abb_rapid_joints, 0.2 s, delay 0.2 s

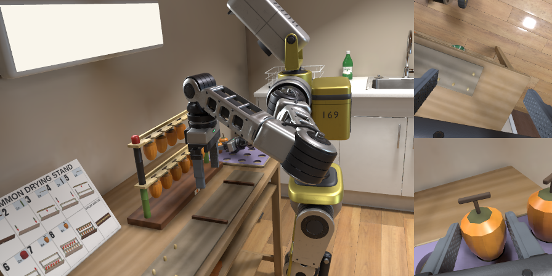R joints 26 64 -77 57 -83 -38 -2, 487 -584 831, 94 -23 -24, -24 -97 0, 56. L joints 106 108 -78 134 -74 113 -151, 220 400 1132, 0 0 -100, 0 100 0, 110. Torso joints 486. Base. Camera -46 1175 1489, 30 -90 -31, -95 -29 -9
T_ROB_R: MoveAbsJ [26.2,63.7,-76.6,57.2,-83.1,-38.1,-2.3], vmax, fine, tool0;
T_ROB_R: g_MoveTo 56.5;
T_ROB_L: MoveAbsJ [106.1,107.5,-78.1,134.0,-73.8,112.8,-150.8], vmax, fine, tool0;
T_ROB_L: g_MoveTo 110.0;
Set_torso [485.7];
Set_base [0.0,0.0,0.0];

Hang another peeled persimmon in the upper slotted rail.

T_ROB_R: MoveAbsJ [26.2,63.7,-76.6,57.0,-83.2,-38.1,-2.1], vmax, fine, tool0;
T_ROB_R: g_MoveTo 49.6;
